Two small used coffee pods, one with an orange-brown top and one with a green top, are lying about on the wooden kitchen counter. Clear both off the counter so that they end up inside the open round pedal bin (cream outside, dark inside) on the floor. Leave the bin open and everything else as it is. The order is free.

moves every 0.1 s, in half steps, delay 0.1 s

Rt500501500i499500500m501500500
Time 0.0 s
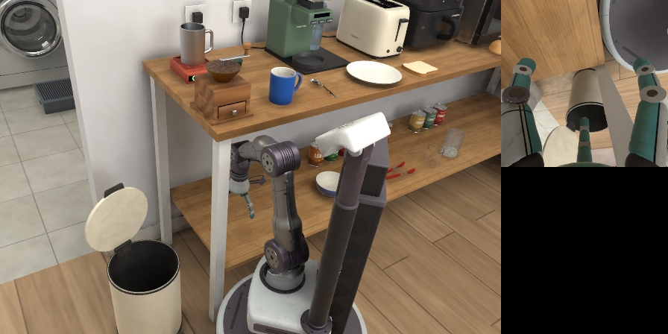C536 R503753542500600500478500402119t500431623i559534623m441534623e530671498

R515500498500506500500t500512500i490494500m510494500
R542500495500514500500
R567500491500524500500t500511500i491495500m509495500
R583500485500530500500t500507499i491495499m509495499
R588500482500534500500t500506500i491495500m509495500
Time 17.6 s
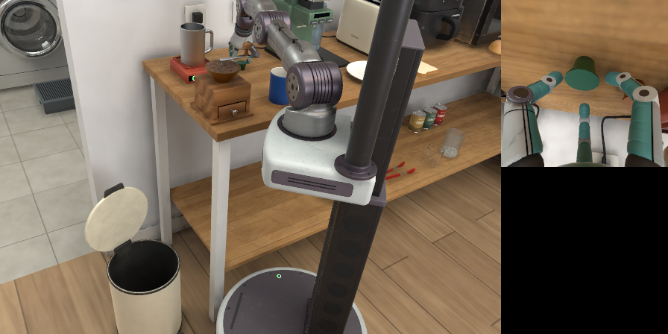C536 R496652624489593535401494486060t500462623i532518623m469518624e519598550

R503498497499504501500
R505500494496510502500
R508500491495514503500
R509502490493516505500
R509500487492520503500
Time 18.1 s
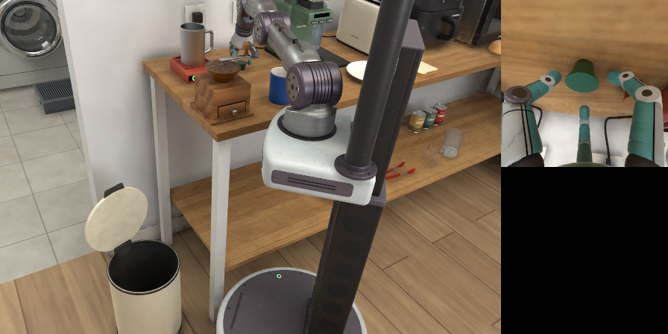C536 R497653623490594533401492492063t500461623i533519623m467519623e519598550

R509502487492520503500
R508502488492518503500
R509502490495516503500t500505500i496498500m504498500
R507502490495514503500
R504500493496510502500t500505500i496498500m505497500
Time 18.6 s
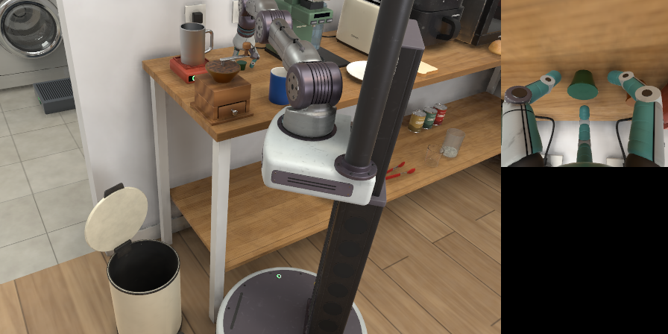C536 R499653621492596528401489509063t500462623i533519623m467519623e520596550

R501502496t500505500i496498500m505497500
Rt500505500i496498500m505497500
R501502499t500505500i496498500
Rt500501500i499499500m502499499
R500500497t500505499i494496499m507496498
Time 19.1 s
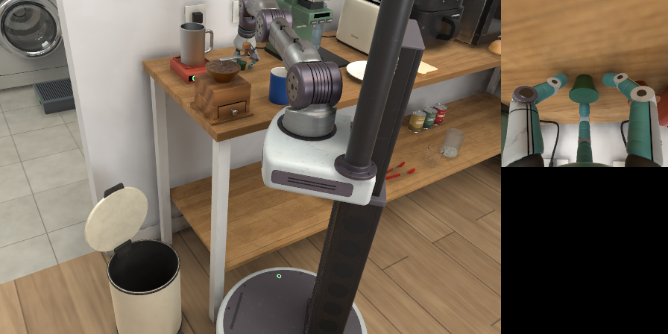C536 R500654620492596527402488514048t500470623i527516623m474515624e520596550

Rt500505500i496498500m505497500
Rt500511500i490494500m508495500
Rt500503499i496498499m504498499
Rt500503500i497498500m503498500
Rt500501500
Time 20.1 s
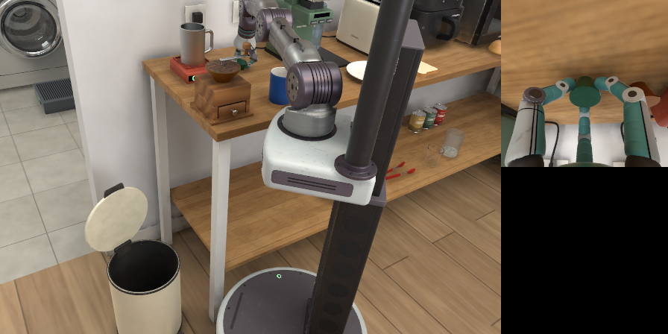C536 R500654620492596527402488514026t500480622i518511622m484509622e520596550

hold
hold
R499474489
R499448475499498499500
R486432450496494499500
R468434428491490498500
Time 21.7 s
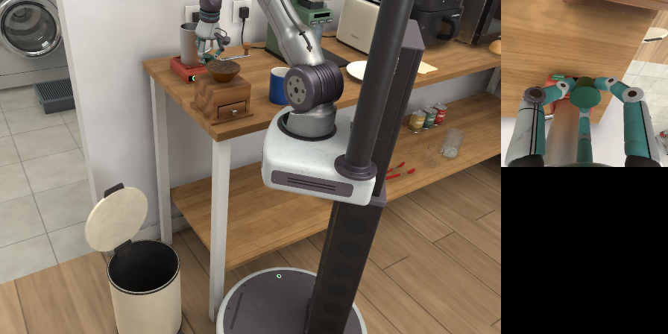C536 R470633574494599508402496479026t500480622i518511622m484509622e506560525

R424502408497472497500
R427510408497472497500
R434524409497472497500
R441538410499472499500
R450552412500472500500
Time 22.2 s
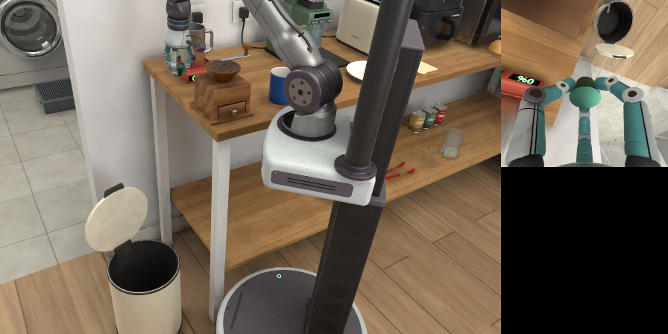C536 R451635550495600504410497456026t500480622i518511622m484509622e496559514

R454562416501474501500
R460572422501476501500
R465580428502476504500
R471586431503478505500
R475590435503480508500
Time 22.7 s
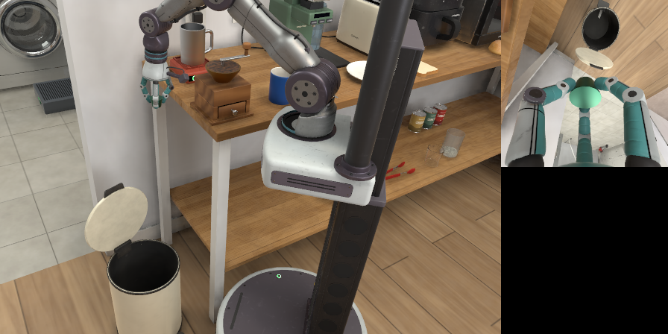C536 R438654528493600503424497435026t500480622i518511622m484509622e484566505

R478592437503480508500
R480592439503482508500
R483594441503482511500
R483598444504482514500
R484600446504484514500
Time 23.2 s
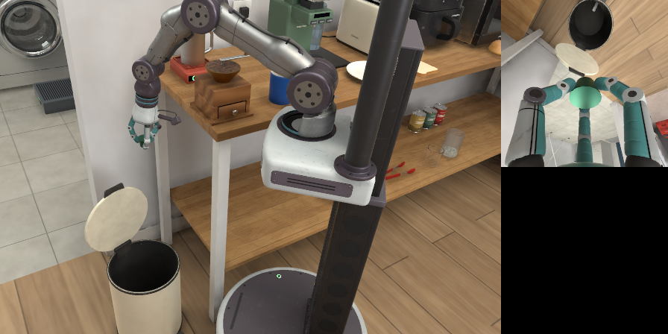C536 R432678512485599505437494423026t500481622i518511622m484509622e475579498

R484600448502484513500
R486602453502486513500
R485600457503486511500
R487588467500490508500
R489570477500494506500
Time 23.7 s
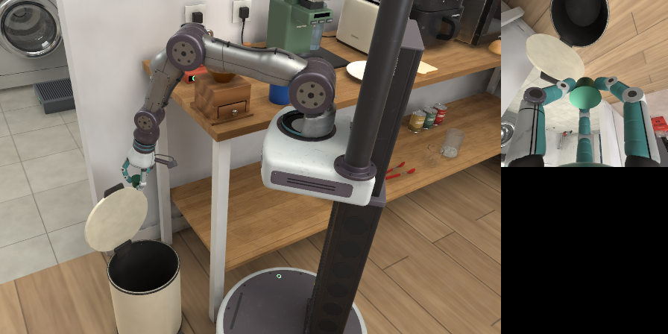C536 R428702500476597505447491416026t500481622i518511622m484509622e469596493

R494540489
hold
hold
hold
hold
Rm511495495
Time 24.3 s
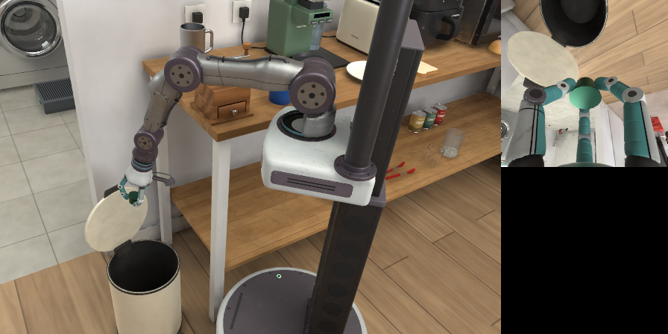C536 R426712497473596504450490414026t500481622i518511622m484509622e468606491

R502500504i487492494m511495495
Rm512495495
Rm512495495
R503498503m512495495
Rm512495495
Rm512495495
R501504501m512495495
R501512501m512495495e499514499
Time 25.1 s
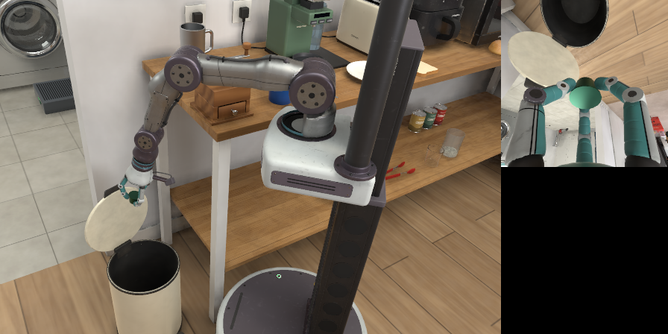C536 R426712498473596504450490414026t500481622i518511622m484509622e468606491

R501522501m512495495e500522500
R501530501m512495495e500532500
R501538501m512495495e500540500
R501546501m512495495e500548500
R501548501m512495495e500550500
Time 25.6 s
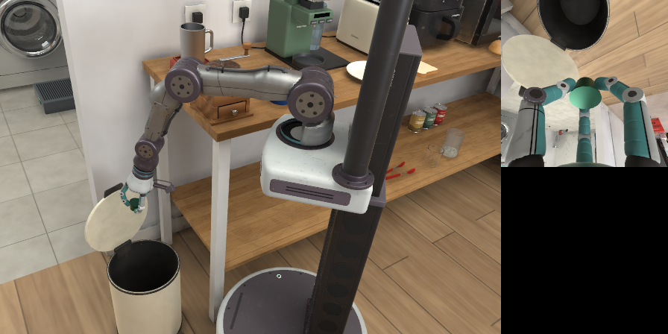C536 R426720498473596504450490414026t500481622i518511622m484509622e468613491

R501546501m512495495e500548500
R501544501m512495495e500546500
R501544501m512495495e500544500
R501542501m512495495e500544500
R501540501m512495495e500540500
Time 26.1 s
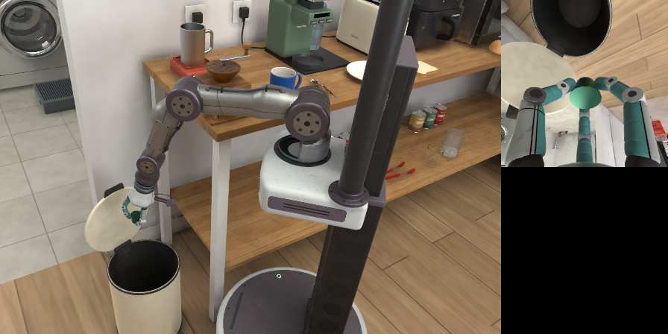C536 R426734498473596504450490414026t500481622i518511622m484509622e468628491

R501540501m512496495e500542500
R501540501m512496495e500542500
R501540501m512496495e500540500
R501538501m512496495e500538500
R503538500m512496495e500538500
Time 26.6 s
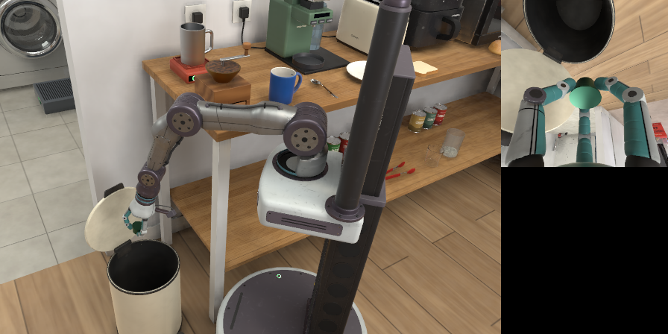C536 R426743498473596504450490414026t500481622i518511622m484509622e468637491

R503538500m512496495e500538500
R501538501m512496495e500538500
R501536501m512496495e500538500
R501532501m512496495e500534500
R501530501m512496495e500532500
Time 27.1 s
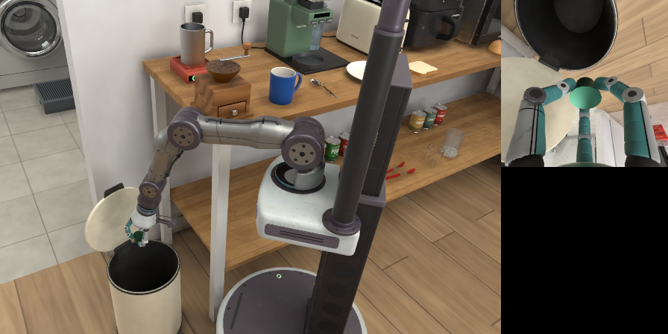C536 R426753498473596504450490414026t500481622i518511622m484509622e468647491

R501530501m512496495e497530500
R501534501m512496495e500536500
R500538500m512496495e500540500
R500538500m512496495e500540500
R501538501m512496495e500538500
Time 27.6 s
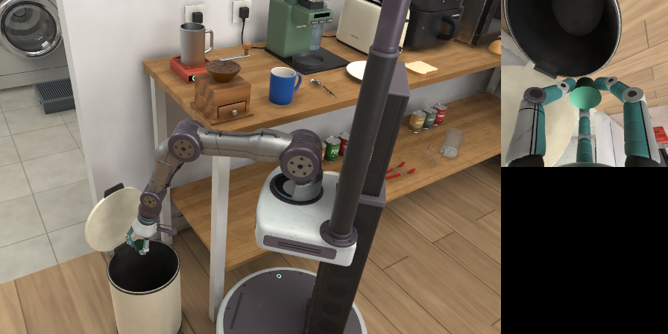C536 R426764498473596504450490414026t500481622i518511622m484509622e468658491

R501538501m512496495e500538500
R501538501m512496495e500540500
R501536501m512496495e500538500
R501534501m512496495e500534500
R501530501m512496495e499530499
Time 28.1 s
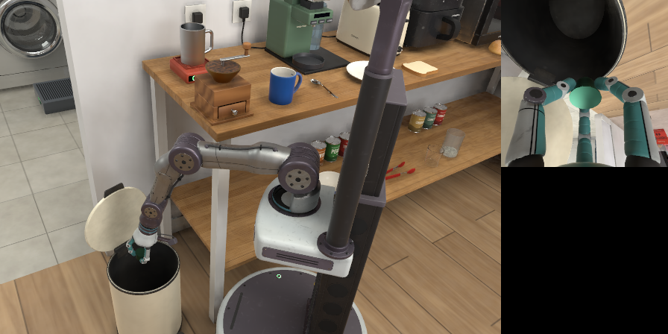C536 R426773498473596504450490414026t500481622i518511622m484509622e468668491

R501524501m512496495e499526499
R501516501m512496495e499518499
R500508500m512496495e499508499
Rm512496495e499504499
Rm512496495
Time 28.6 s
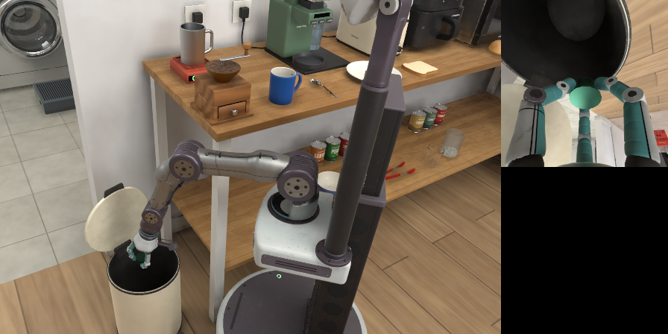C536 R426777498473596504450490414026t500481622i518511622m484509622e468671491

Rm512496495e499500501
Rm512496495
R503504503m512497495
R499526513500502500500m512497495
R494556527500506503500m512497495
R491584535500508503500m512497495
R489596536m512497495
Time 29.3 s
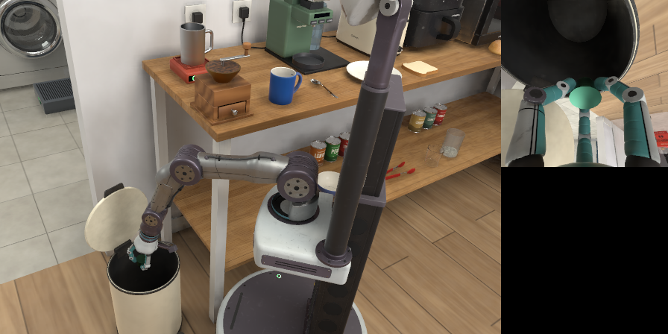C536 R426783500473596505448490415026t500481622i518511622m484509622e468678493

R489588528501504501500m512497495
R491570519500504503500t500507497i489494495m510497496e538608502
R496540510t500503499i496498499m504499499
Rt500499500i501500500m499500500
Rt500497500i503501500m497501500
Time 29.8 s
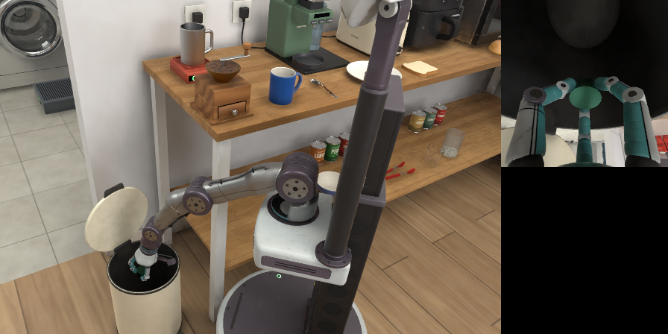C536 R423802506473596506445490417026t500481622i518511622m484509622e476705494

R501500501500500500500t500495500i504502500m496502500
Rt500483500i514508500m484509500
hold
hold
Rt500495500i505503500
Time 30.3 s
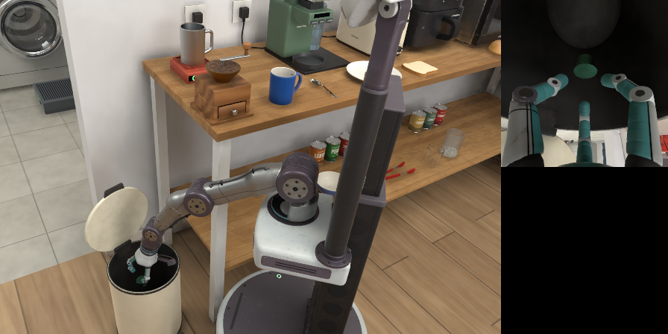C536 R423803506473596506445490417052t500467623i529517623m472516623e476705494

hold
hold
hold
R505468494
R509436487500498500500
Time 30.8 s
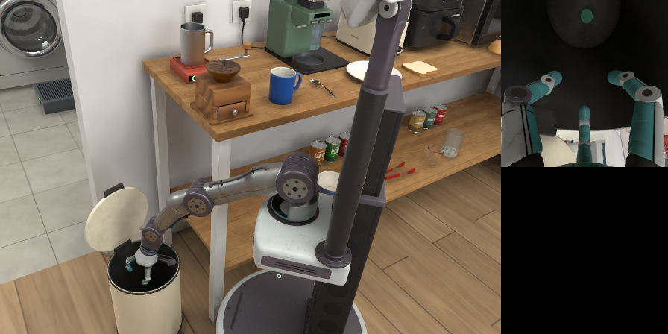C536 R423803506473596506445490417063t500462623i534519623m467519623e476705494

R513410477500496500500
R514402469499494499500
R511410467500492497500
R510428468500492497500
R505458480
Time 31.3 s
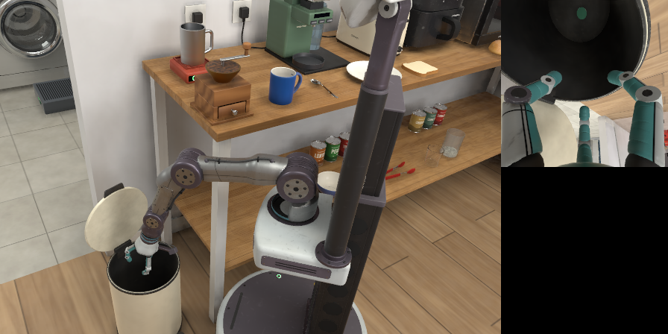C536 R426782500472596505448490415063t500462623i534519623m467519623e468677493

R502484491
hold
hold
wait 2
R501496501
R501490501e500492500
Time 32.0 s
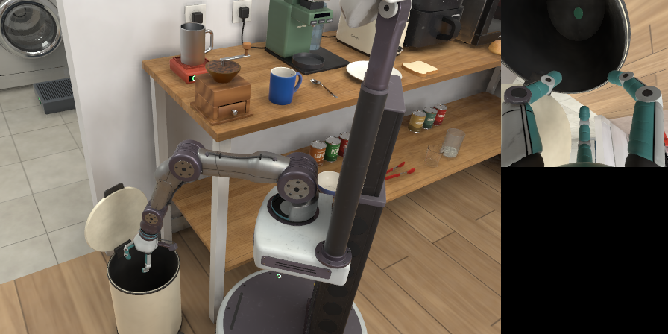C536 R426777497473596504450490414063t500462623i534519623m467519623e468671491

R501482501e500484500
R501472501e500474500
R501464501e500466500
R500456500e500458500
R500450500e500452500
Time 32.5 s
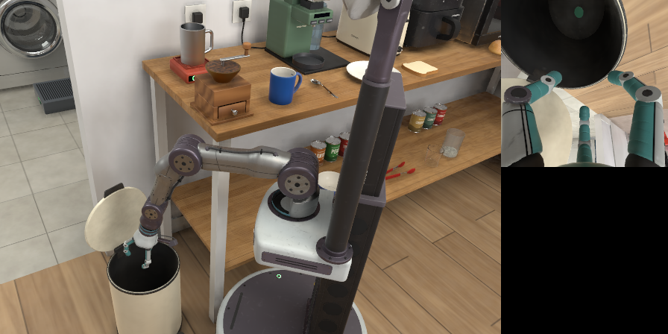C536 R427772498473596504450490414063t500462623i534519623m467519623e468666491

R501446501e500448500
R501448501e500450500
R501454501e500456500
R503458500e500458500
R503456500e500458500
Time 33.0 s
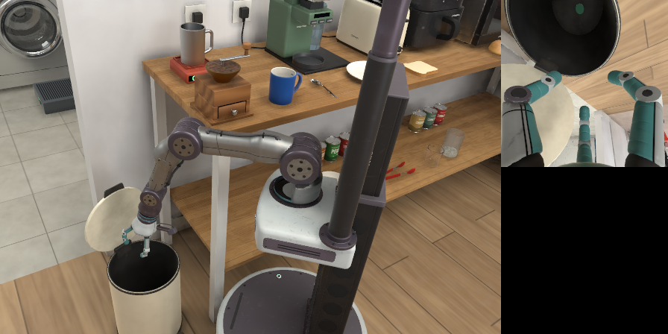C536 R426759498473596504450490414063t500462623i534519623m467519623e468653491

R501456501e500458500
R501460501e500462500
R501464501e500466500
R500466500e499466499
R501464501e500464500
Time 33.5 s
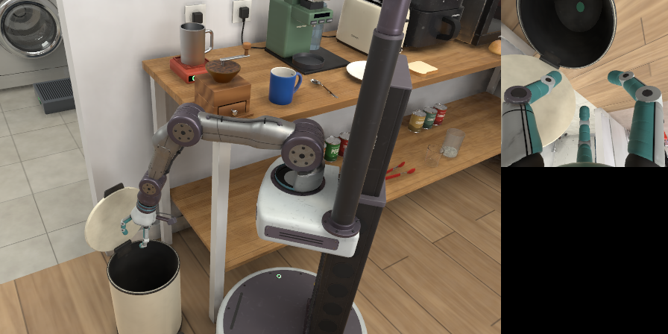C536 R427748497473596504450490414063t500462623i534519623m467519623e468641491

R501456501e500458500
R501456501e500458500
R501458501e500460500
R501460501e500462500
R501462501e500464500
